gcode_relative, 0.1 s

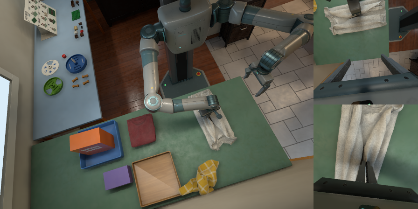R 569 -22 29, 0 0 -100, 13 -99 0, 5. L 541 240 265, 0 0 -100, -100 -3 0, 120. Base. Camera 898 -292 1244, -40 -4 -91, 27 95 -16

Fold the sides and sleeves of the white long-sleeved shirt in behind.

T1 G91 G1 X0.0 Y0.0 Z0.0 A0.0 B0.0 C0.0 S0.0
